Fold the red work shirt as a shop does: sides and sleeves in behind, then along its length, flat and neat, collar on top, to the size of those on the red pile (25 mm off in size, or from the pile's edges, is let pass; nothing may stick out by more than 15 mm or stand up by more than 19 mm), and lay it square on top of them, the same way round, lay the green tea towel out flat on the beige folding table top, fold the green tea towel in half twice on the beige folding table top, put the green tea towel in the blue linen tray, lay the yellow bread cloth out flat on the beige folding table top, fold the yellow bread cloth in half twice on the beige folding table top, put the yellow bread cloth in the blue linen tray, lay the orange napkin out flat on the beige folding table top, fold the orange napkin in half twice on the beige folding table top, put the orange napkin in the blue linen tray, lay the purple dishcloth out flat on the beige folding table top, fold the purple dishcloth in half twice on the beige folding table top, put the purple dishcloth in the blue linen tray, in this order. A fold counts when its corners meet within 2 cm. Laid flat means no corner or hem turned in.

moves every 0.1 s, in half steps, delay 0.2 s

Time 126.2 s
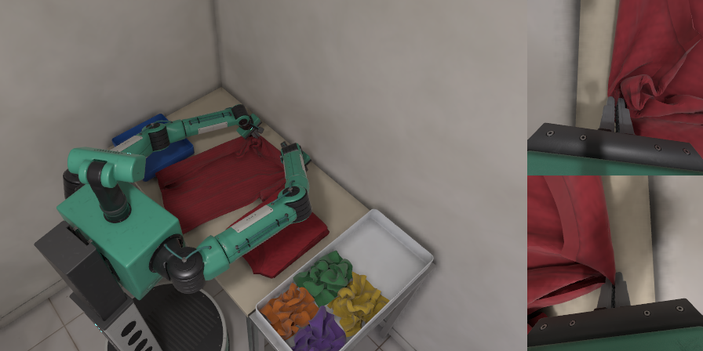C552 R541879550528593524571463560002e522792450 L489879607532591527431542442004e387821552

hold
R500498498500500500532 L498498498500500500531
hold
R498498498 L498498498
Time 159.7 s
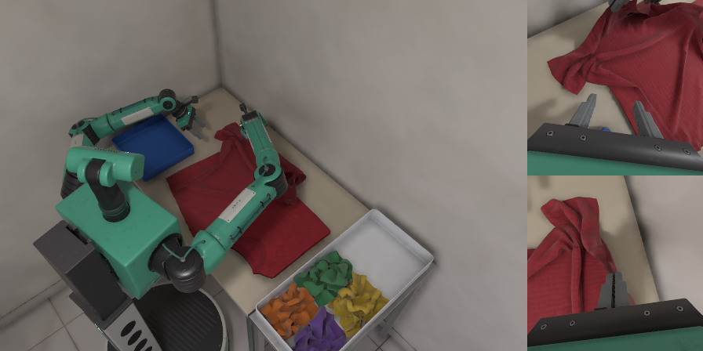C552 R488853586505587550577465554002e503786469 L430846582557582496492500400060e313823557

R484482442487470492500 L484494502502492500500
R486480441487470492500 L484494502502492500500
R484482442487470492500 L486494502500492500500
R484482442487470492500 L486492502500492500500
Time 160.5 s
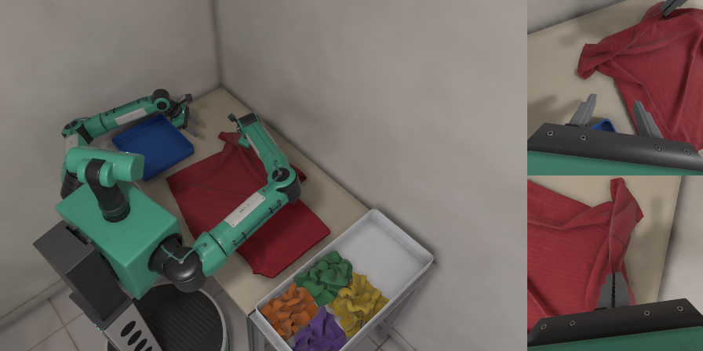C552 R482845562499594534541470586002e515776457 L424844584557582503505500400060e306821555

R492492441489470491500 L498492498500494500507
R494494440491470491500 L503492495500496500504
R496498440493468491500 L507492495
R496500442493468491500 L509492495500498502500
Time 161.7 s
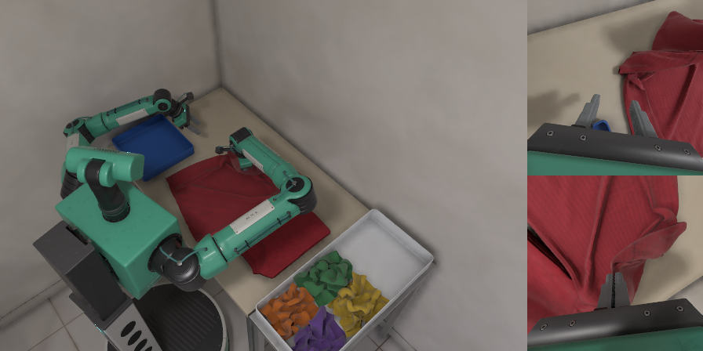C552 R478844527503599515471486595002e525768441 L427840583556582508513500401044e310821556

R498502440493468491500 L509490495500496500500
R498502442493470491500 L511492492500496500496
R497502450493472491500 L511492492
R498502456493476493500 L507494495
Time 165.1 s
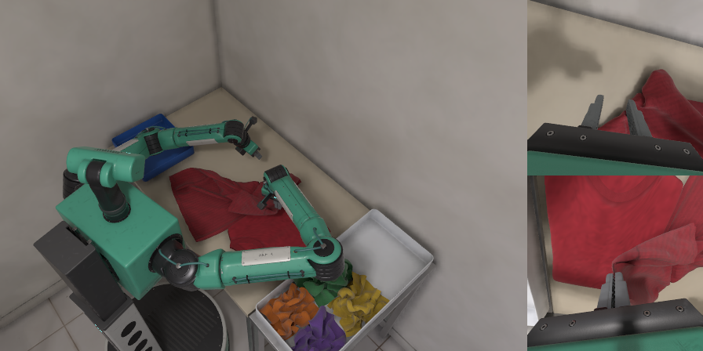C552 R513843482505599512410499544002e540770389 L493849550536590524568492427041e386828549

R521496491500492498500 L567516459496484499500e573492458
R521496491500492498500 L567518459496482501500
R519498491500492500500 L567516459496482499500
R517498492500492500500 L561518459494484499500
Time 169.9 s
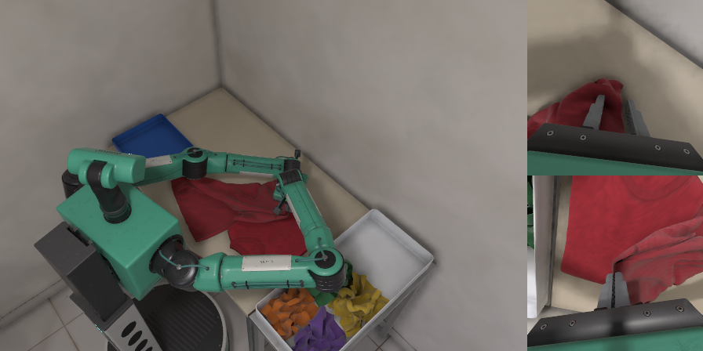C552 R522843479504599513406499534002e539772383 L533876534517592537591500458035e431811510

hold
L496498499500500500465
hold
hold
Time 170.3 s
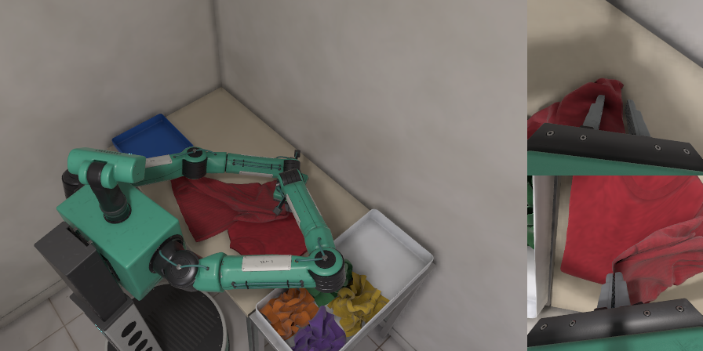C552 R522843479504599513406499534002e539772383 L533876534517592537591500458035e431811510

hold
hold
hold
R496494499 L492488501
R496490499500500498500 L488478504
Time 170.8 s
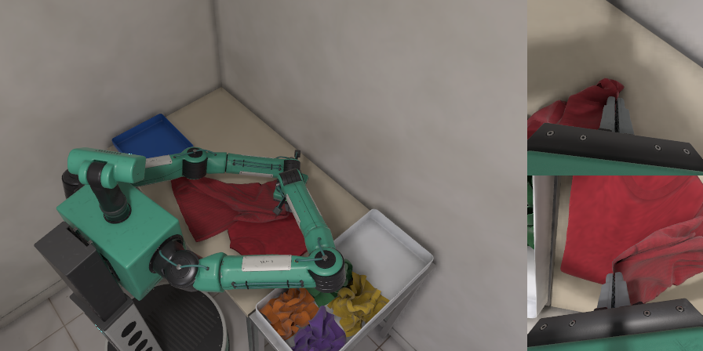C552 R522843479504599513406499534002e539772383 L533876534517592537591500458003e431811510

R494484501 L483462506
R490478501502500498500 L478446505
R488472500502500498500 L473430508
R490468499501500496500 L471424510
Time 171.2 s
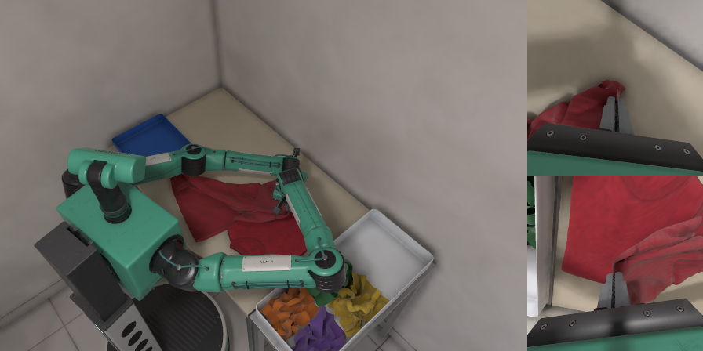C552 R522841479505599513406500534002e539771383 L531871535517591537591500458003e428809517

R490466499 L471418512e479460539
R488466502501500496500 L469420512
R484468504e497480508 L465422513
R481468509501500496500 L459430514500498498500
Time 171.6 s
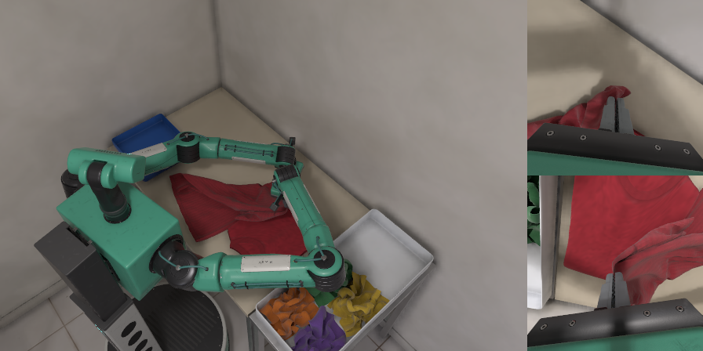C552 R520836479507599514406501534002e539769382 L527857537517591537590500457003e424803525

R476466513501496496500 L454434520497492494500
R470466516501492494500 L447442523495486493500
R468466520501490494500 L441444526493482491500
R467464523501490494500 L435450527493480491500
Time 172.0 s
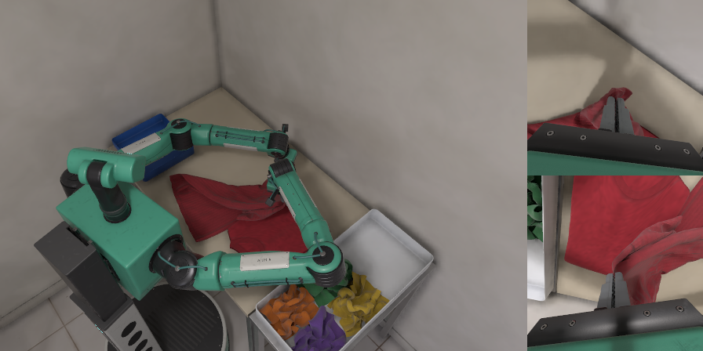C552 R516829482509598515406504533002e538764386 L518841541518591536592497461003e414796538

R463464525501490494500 L433452529493480491500e444488548
R463464525501490492500e493474535 L433454529493480491500
R463464525503488494500 L433454529493480491500
R463460525503488494500 L431452530493482491500
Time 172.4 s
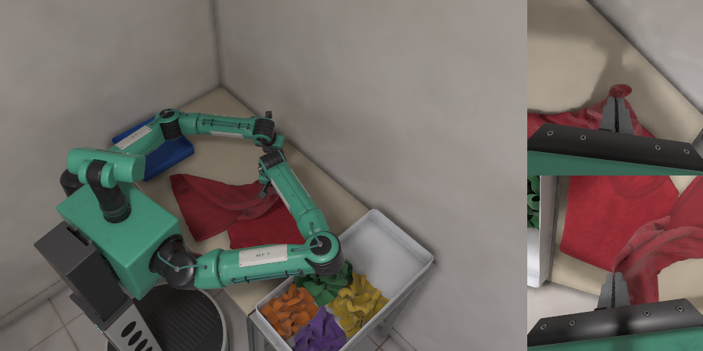C552 R509822487513598517404508526002e537760392 L505831547520592535596489474003e402793548

R463466523501490494500 L431456530495482491500
R463464525501490494500 L431454530495480491500
R463466525501490494500 L431456528493480491500
R463468525503490492500e485472536 L431458524493480491500
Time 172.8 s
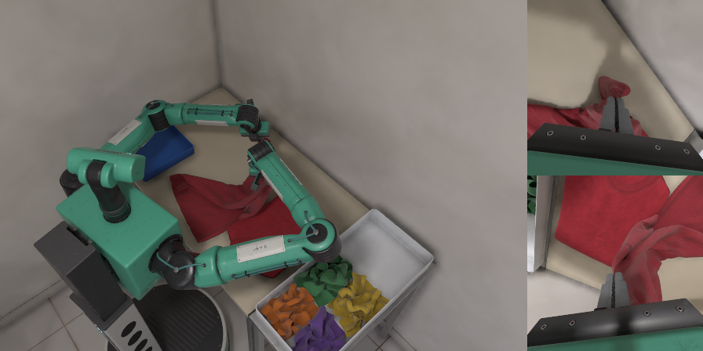C552 R502814492516597519403512519002e534754399 L491821553522592533597481487003e389792556

R463472523503488492500 L428462520492480489500
R463474523501486492500 L426466516492478487500
R463478523499486490500 L421470513490478485500e429506524
R461482524499486490500 L420476509488478485500
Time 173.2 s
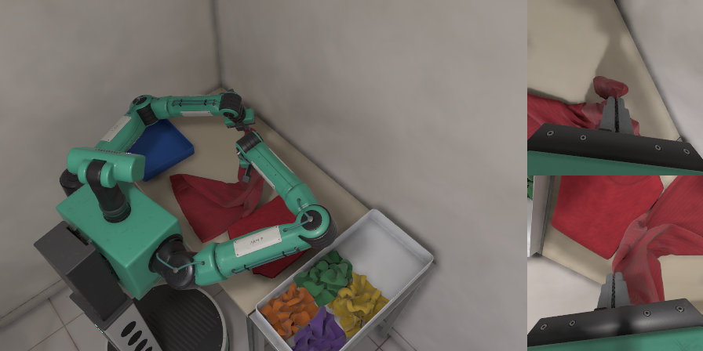C552 R496809497519596522402517512002e532750404 L479814557524592532597475501003e379792561

R461486522499486490500 L418478507488476485500
R461486522501486490500 L418480505490476485500
R463486521501486490500 L420476503490476485500
R463486521499484490500 L420478503488476485500e422508509
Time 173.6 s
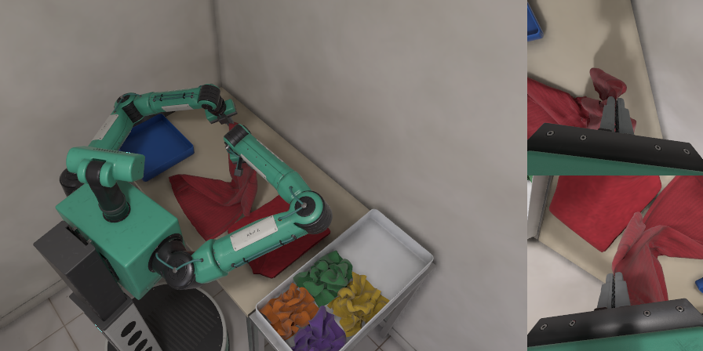C552 R488805502523594523403524502002e528745413 L462809560529591529592465519003e363794565

R463486521499484490500e473480540 L418478503488476485500
R463486521501486490500 L420478503490478485500
R466486519501488490500 L426478502490480487500
R472490516499488492500 L436482503492482489500
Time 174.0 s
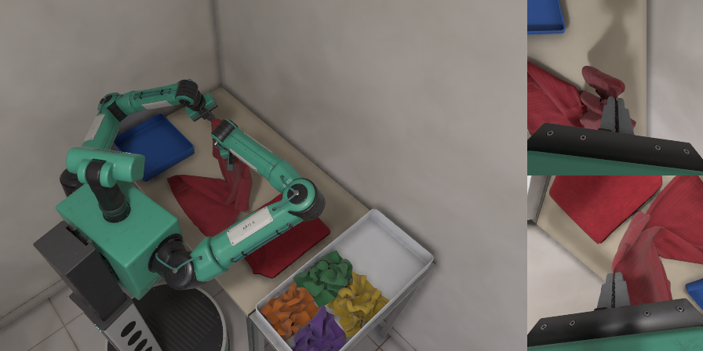C552 R481803507527593525405530491002e524741421 L445805561534590528583457537003e346796567

R481492511499492496500 L456488502495488493500
R489494506500496498500 L476492499497492494500
R496496501 L490494497498496498500
hold
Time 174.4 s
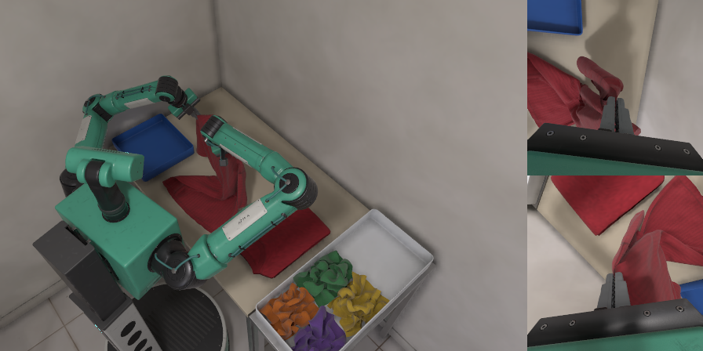C552 R474801511531591528408536484002e519738427 L431801562539588527573453549003e331797567

hold
hold
hold
hold
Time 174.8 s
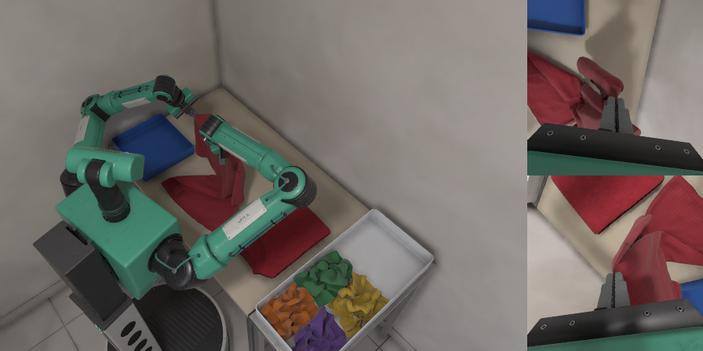C552 R474801511531591528408536483002e519738427 L431801562538588527573453550003e331797566

L501498496
R501498494 L503498495
hold
R501498496
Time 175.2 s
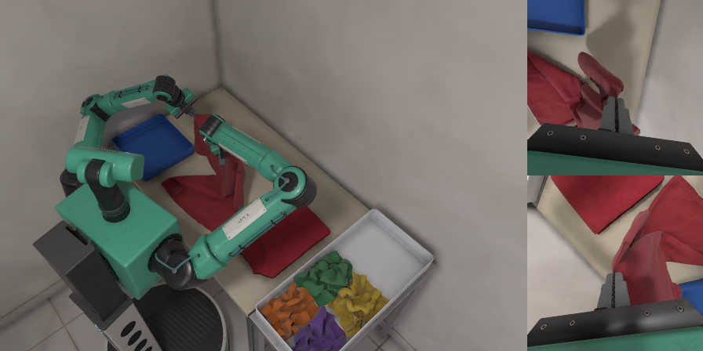C552 R474801511531591528408536483002e519738427 L431801562538588527573453550003e331797567

hold
hold
hold
R500494498 L500492498
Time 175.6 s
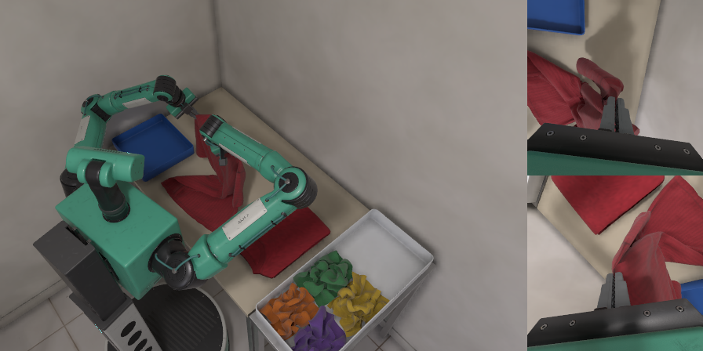C552 R474801511531591528408536483002e519738427 L431801562538588527573453550003e332797567

R499486496e498488500 L500484498e500486500
R499476496e498476500 L499474496e500474500
R499466496e500466502 L499464496e500466500
R499456496e500462502 L499456496e502462500
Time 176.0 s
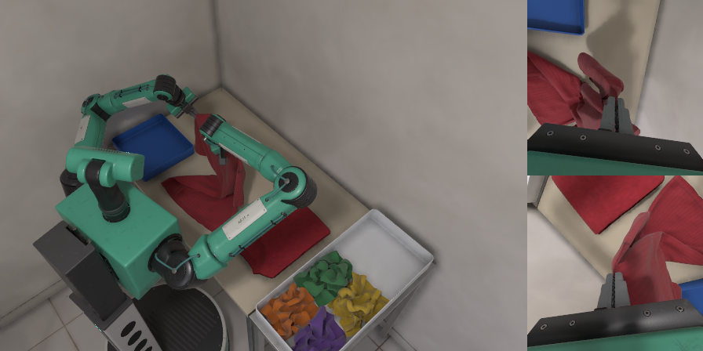C552 R474799511531591528408536483002e519736427 L431799562538588527573453550003e331794567

R500448498e500458500 L500448498e506456501
R500448498e500460500 L500448498e506458501
R499454496e500462502 L499452496e504460499
R499458496e502462502 L499456496e502460500
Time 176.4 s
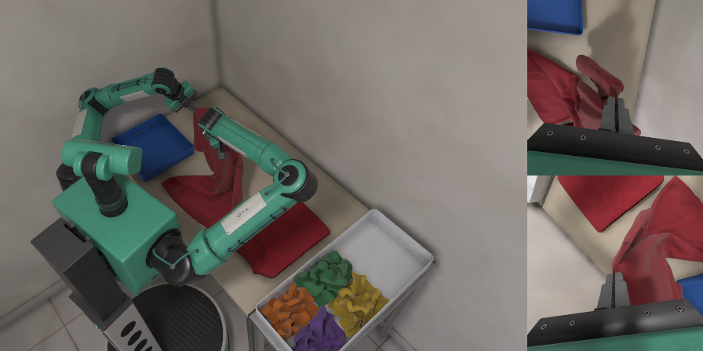C552 R474791511531591528408536483002e519729427 L431791562538588527573453550003e332788567

R499456496e500460502 L499456496e502460500
R500458498e500462502 L500458498e502462500
R500460498e501464504 L500460498e502464500
R502458498e502462502 L500458498e502460500
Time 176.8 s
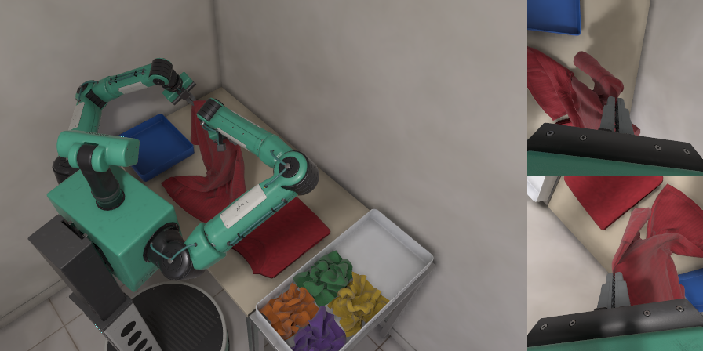C552 R474780511531591528408536483002e518718426 L431780562538588527573453550003e332777567

R501456496e502460502 L499456496e500458500
R499456496e500460502 L499454496e502458500
R499458496e501462504 L499456496e502462500
R499456496e500460502 L499456496e502460500
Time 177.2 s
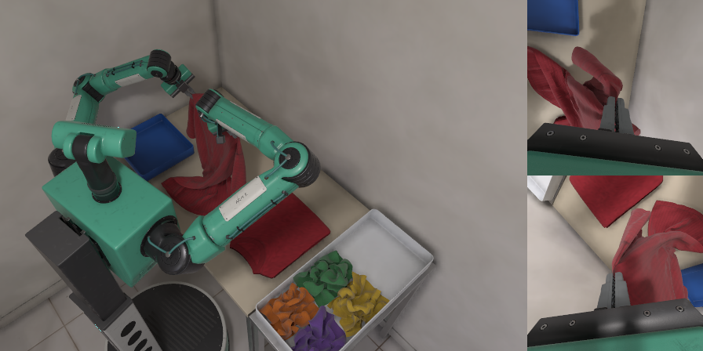C552 R474772511531591528408536483002e519709426 L431772562538588527573453550003e332768567

R499458496e500460502 L500458498e502460500
R499458496e500462502 L500456498e502460500
R499460496e501464504 L499458496e502464500
R500456498e501462504 L499456496e502462500
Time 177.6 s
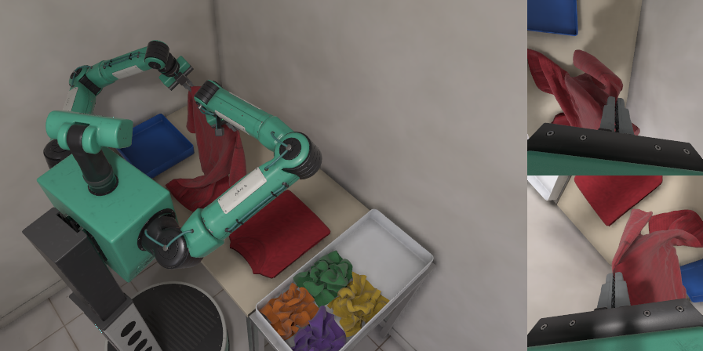C552 R474764511531591528408536483002e518703426 L431764562538588527573453550003e332761567

R500456498e501462504 L499458496e502460500
R499458496e500462502 L500458498e502460500
R499460496e502464502 L499458496e502462500
R499458496e502462502 L499456496e502462500
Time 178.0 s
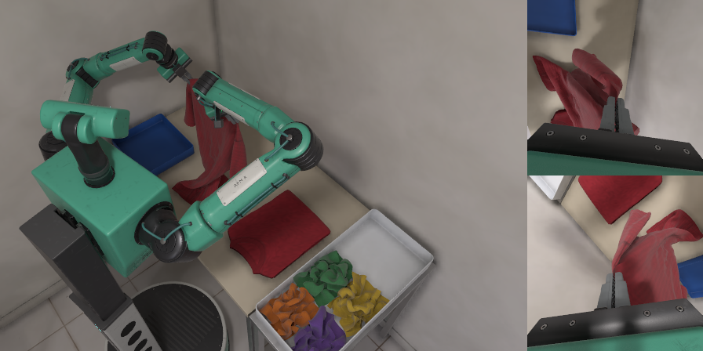C552 R474756511531591528408536483002e518694427 L431756562538588527573453550003e332753567

R499458496e503462504 L499458496e502462500
R499464496e503462504 L499464496e498464500
R499474496e503472504 L499474496e498472500
R499486496 L500486498
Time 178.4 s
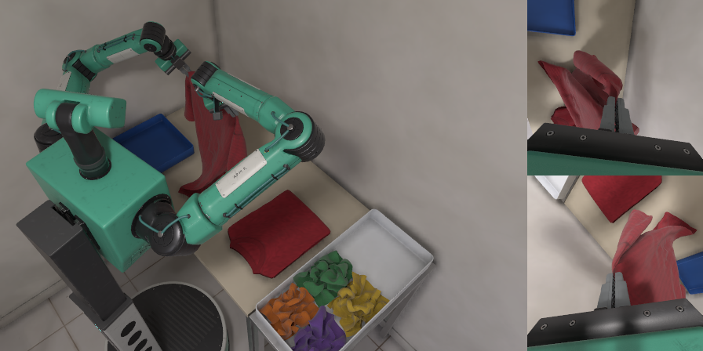C552 R474746511531591528408536483002e519684427 L431747562538588527573453550003e332742567

L500494498
hold
hold
hold
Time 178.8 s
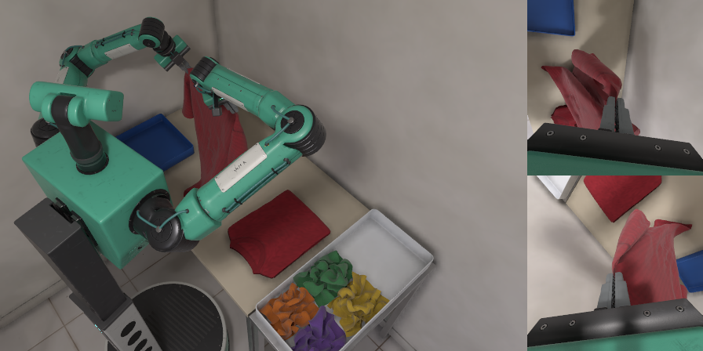C552 R474744511531591528408536483002e519682427 L431745562538588527573453550003e331741567

hold
B498500500
B491502500
R499498496 B482503500
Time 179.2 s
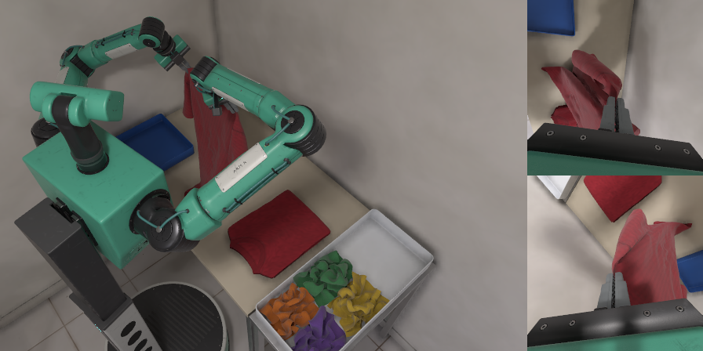C552 R474744511531591528408536483002e519682427 L431744562538588527573453550003e331741566

B472505500
B462507500
B454509500
B447510500
